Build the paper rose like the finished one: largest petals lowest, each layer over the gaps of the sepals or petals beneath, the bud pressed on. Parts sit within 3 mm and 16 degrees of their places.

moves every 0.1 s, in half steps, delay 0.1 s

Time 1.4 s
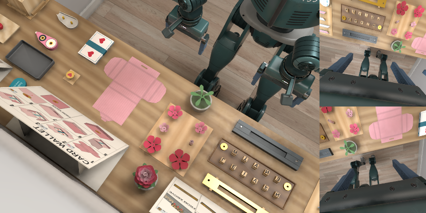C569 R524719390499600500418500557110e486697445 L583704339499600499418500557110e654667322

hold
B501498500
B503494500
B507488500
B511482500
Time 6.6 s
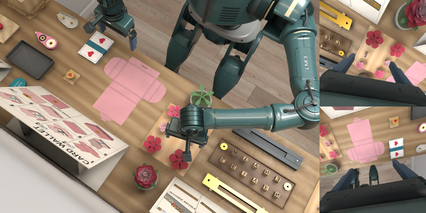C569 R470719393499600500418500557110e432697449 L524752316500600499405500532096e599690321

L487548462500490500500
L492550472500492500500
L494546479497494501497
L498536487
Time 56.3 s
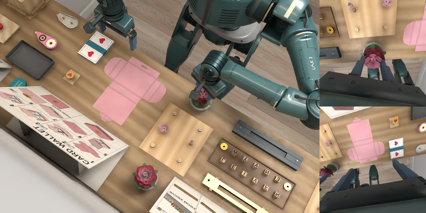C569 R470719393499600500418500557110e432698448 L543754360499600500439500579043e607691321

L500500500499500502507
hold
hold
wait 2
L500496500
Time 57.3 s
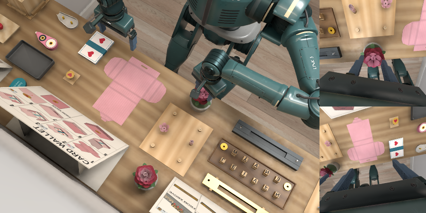C569 R470719393499600500418500557110e432698448 L543751360498600500439499579050e607690321

L476480484501494498500
L466486476500490500500
L461492472500486500500
L456498468500480500500
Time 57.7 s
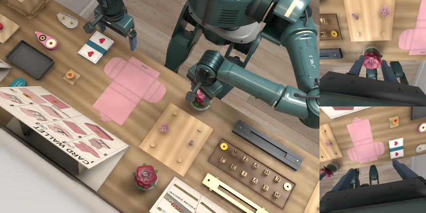C569 R470719393499600500418500557110e432698448 L538748356499600500435500576050e605688321

L454502468498476499500
L452504467498472499500
L451504465499472502497e467496504
L451506465499472502509
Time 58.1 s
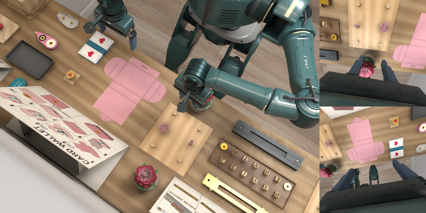C569 R470719393499600500418500557110e432698448 L528748349500600499422500563050e598688321

L451508463499472502500
L453514465500474500500
L454522468500476500500
L457534471500480500500
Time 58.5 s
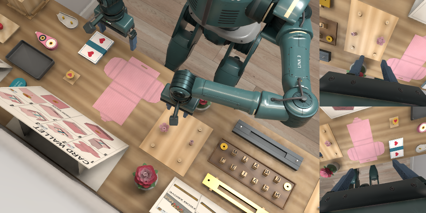C569 R470719393499600500418500557110e432698448 L518750341500600500411500546049e591689322

L461542472499484502497
L468544477499488502496
L476542484497492501500
L484540490
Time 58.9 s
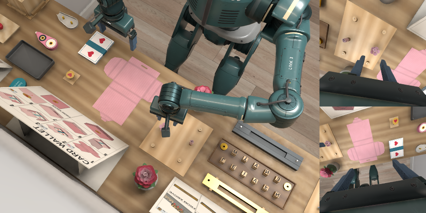C569 R470719393499600500418500557110e432698448 L510759336500600500407500536045e584693323

L490536492500498500500
L494532494
L495528496500500500504
L496520499
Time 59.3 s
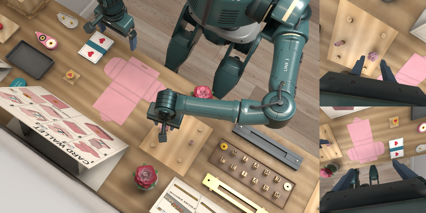C569 R470719393499600500418500557110e432698448 L508766335500600499406500535045e581697324

L497510501499500502497
L500504500
L500502500500500500500
L500500500
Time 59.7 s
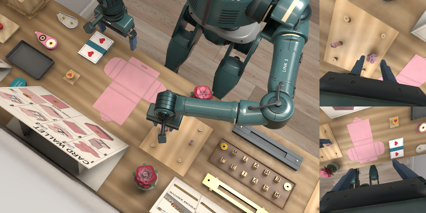C569 R470719393499600500418500557110e432698448 L508768334499600499406500535045e581699324

hold
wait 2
L502502501
L502506501500500500497
L502510501500500500509
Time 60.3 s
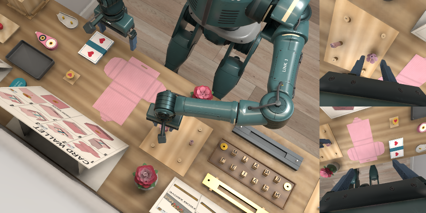C569 R470719393499600500418500557110e432698448 L508768335500600499406500535045e581699324

L502512501
L500512500
L500512500500500500497
L500512500
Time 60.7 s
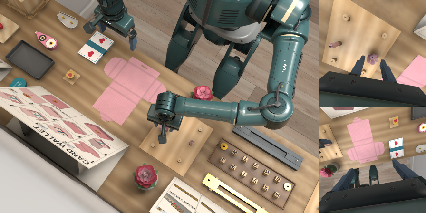C569 R470719393499600500418500557110e432698448 L508770335500600499406500535044e581700324

L500510500
hold
hold
hold
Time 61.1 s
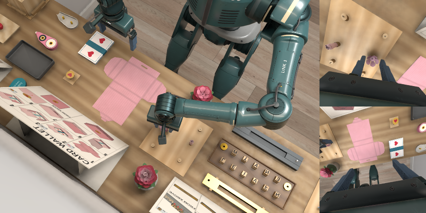C569 R470719393499600500418500557110e432698448 L508772335500600499406500535041e581701324

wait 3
L499500502500500500497
L497500501500500500496
hold
L500500500500500500497
hold
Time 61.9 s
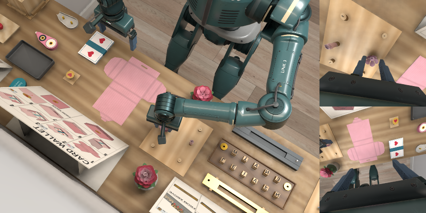C569 R470719393499600500418500557110e432698448 L508772335500600499406500535037e580701324

L500500500500500500497
L500500500
hold
L500500500500500500496
L500500500500500500509
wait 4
L500498500
L501496498
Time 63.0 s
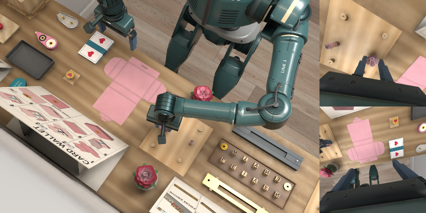C569 R470719393499600500418500557110e432698448 L508772335500600499406500535034e580701324

L501492498
L501488498
L500484500
L500482500
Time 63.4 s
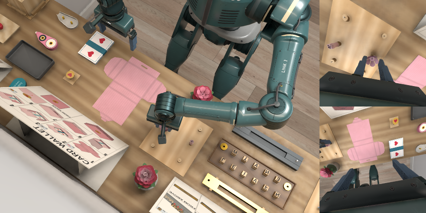C569 R470719393499600500418500557110e432698448 L508770335499600499406500535034e581700324

L500486500
L500486500500502500500
L499482502
L501474503500504500500
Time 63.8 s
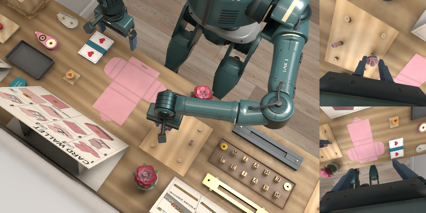C569 R470719393499600500418500557110e432698448 L508767335499600499407500536034e581699324

L503468505500506500500
L504462506500508500500
L508458507500508500500
L512458508500510500500e511472497
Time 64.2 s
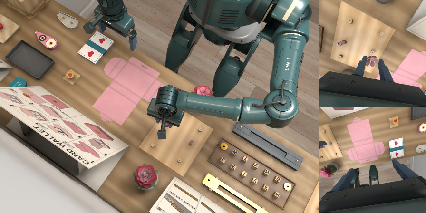C569 R470719393499600500418500557110e432698448 L509760336499600499408500540034e582696323

L519456513500514500500
L525454519500518500500
L533458526501522498500
L541460529501524498500
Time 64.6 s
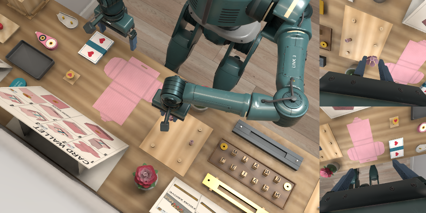C569 R470719393499600500418500557110e432698449 L513751339499600499413499550034e586690323

L548470533501524498500
L553480537500522500500
L552492539500522500500
L552496541500524500500
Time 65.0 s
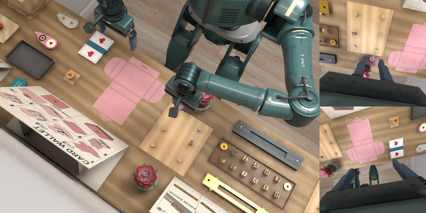C569 R470719393499600500418500557110e432698449 L523745346499600499423500564034e593687322

L550498540501522498500
L549500537503520499500
L545502534503516499500e529494501
Re500498500 L543502529500512500500
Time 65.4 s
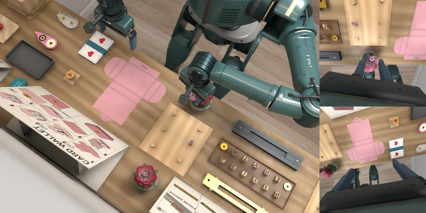C569 R470719393499600500418500557110e432698449 L534745354499600500434500575034e600687321

L538502525500508500500
L533502522
L524510516
L515514511
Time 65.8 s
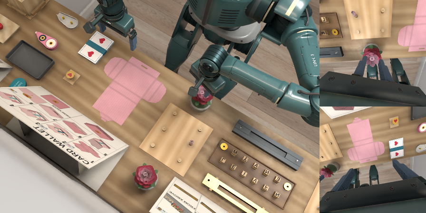C569 R470719393499600499418500557110e432697449 L541746359499600499438500578034e606686321

L506516506
L501512503
hold
hold
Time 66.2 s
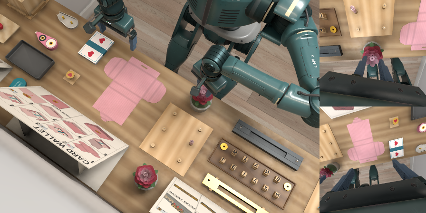C569 R470719393499600500418500557110e432698449 L542748360499600500437500578034e606687321

hold
L499502502
L499504502
L499506502
L500506500
L500508500
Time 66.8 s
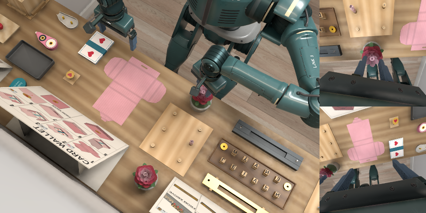C569 R470719393499600500418500557110e432698449 L542749361499600500437500578034e606688321

L503508499
L502508501
L500508500
L500508500
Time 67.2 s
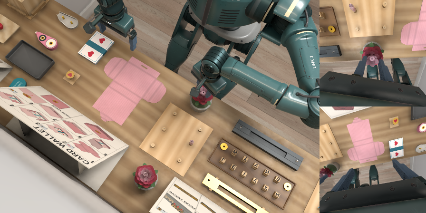C569 R470719393499600500418500557110e432698449 L543751361499600500437499578034e606689321

L500508500
hold
L500502500
hold
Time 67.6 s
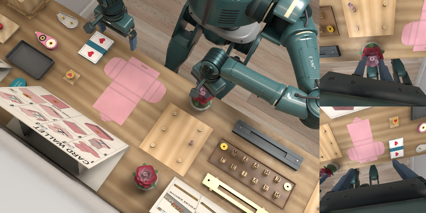C569 R470719393499600500418500557110e432698449 L542752361499600500437500578034e606689321

hold
hold
L500502500500500500514
L500502500500500500507
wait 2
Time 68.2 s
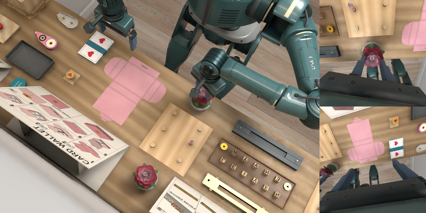C569 R470719393499600500418500557110e432698449 L542752361499600500438500578041e606690321

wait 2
L498494499
L498490499
L500484500
L499480496
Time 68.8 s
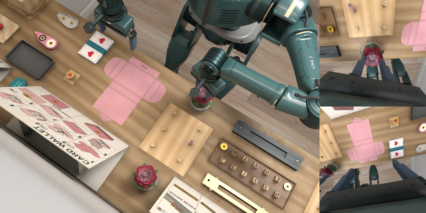C569 R470719393499600500418500557110e432698449 L542751361499600500438499578041e606689321

L496478482
L492482468
L487490456
L486498449500500500497
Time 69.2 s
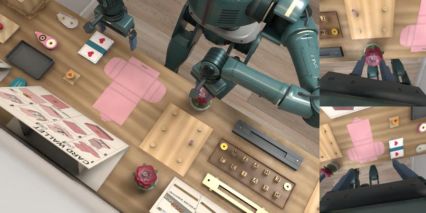C569 R470719393499600500418500557110e432698449 L541747357499600500438500578041e607688321

L485504444500500500496
L486508441
L487512439
L485514438498500499500
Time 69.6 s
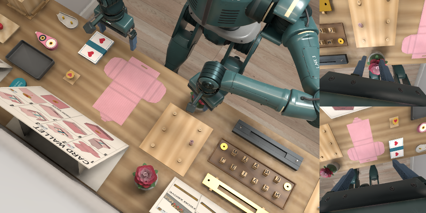C569 R470719393499600500418500557110e432698449 L539748346499600500438499578037e609689321

L484518440
L486520442500500500497e496504499
L486526442500500500496
L487530445
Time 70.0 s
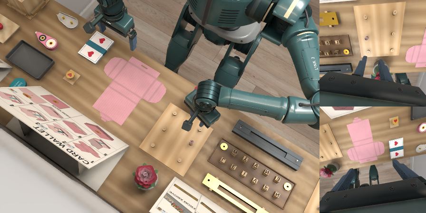C569 R470719393499600500418500557110e432697449 L536751333499600500438500578034e609691321

L489536452
L490536461499500502497
L492538474
L492536485
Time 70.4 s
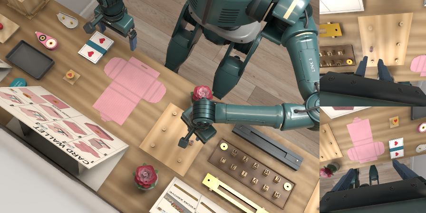C569 R470719393499600500418500557110e432697449 L533758323499600500438500578030e608694321

L496532492
L499528496
L503522497
L501514498
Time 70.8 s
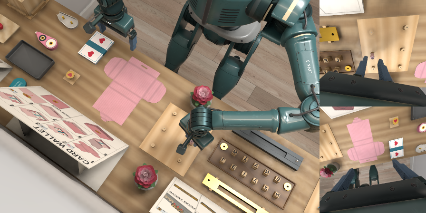C569 R470719393499600500418500557110e432697449 L532765321499600500438499578030e606697321

hold
L500502500
hold
hold
L499502502500500500497
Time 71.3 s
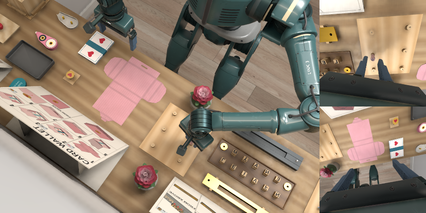C569 R470719393499600500418500557110e432697449 L533767321499600500438499578030e606698321

L499506502500500500496
L500512500
L500514500500500500497
L500516500
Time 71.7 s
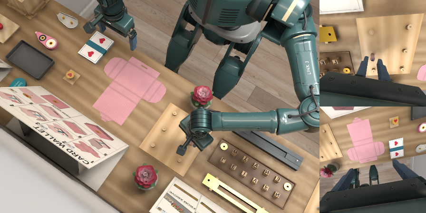C569 R470719393499600500418500557110e432697449 L533768321499600500438499578026e606699321

L500516500500500500497
L500512500
L500508500
hold
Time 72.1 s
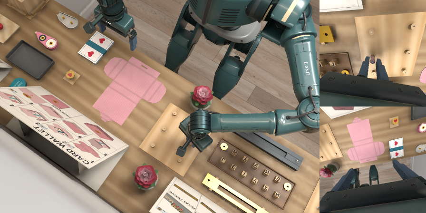C569 R470719393499600500418500557110e432697449 L533771321499600500438499578020e606700321

hold
hold
L500500500500500500497
hold
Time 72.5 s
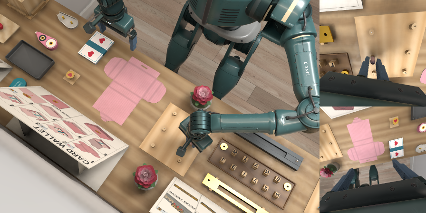C569 R470719393499600500418500557110e432697449 L533772321499600500438499578020e606700321

L500500500500500500497
hold
L500500500500500500497
hold
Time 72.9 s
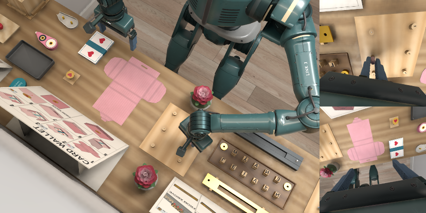C569 R470719393499600500418500557110e432697449 L533772321499600500438499578014e606700321

L500500500500500500497
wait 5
L500498500
L500496500
L500492500
L500488500
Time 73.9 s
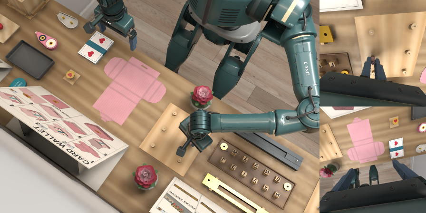C569 R470719393499600500418500557110e432697449 L533771321499600500438499578011e606700321

L499486502
L499484502
L500484500
L500486500
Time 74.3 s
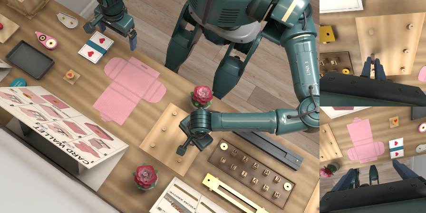C569 R470719393499600500418500557110e432697449 L533769321499600500438499578011e606699321

L502484501
L501478503
L501470504
L502464507
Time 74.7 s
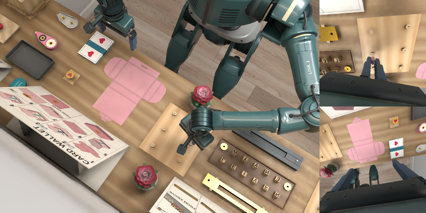C569 R470719393499600500418500557110e432697449 L533765321499600500438499578011e607698321

L503458511
L504458514
L506456521
L505456529
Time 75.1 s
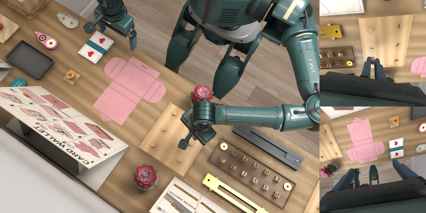C569 R470719393499600500418500557110e432697449 L533757323499600500438499578011e608694321

L508456539
L511460548
L516466554
L516474558e503480503
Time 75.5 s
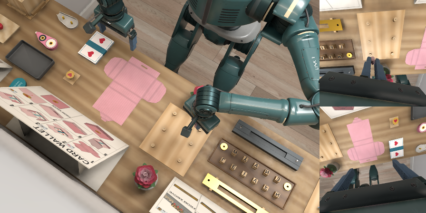C569 R470719393499600500418500557110e432697449 L535748331499600499438500578011e609690321

L516486558
L516494560501500498500
L514498558
L514500558
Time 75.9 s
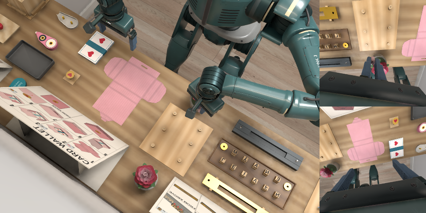C569 R470719393499600500418500557110e432697449 L538744343499600499438500578011e610688321

L514502553
L511502548
L511502544
L509504537
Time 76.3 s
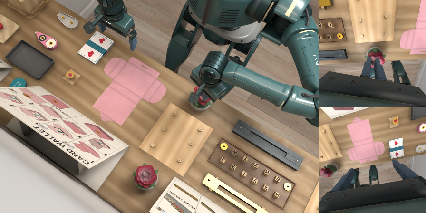C569 R470719393499600500418500557110e432697449 L541744354499600499438500578011e608687321

L508510526
L503516516
L502514507
L499510502
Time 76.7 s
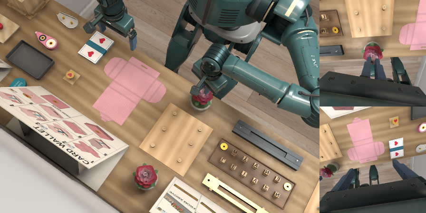C569 R470719393499600500418500557110e432697449 L542746360499600499438500578011e606688321

hold
L500502500
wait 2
L503502499
L503504497
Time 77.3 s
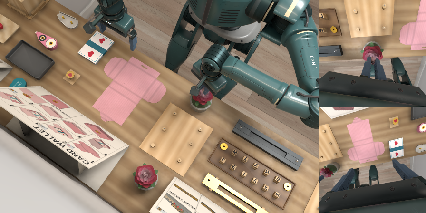C569 R470719393499600500418500557110e432697449 L542747360499600500438500578011e606689321

hold
L500504500
L500504500
hold
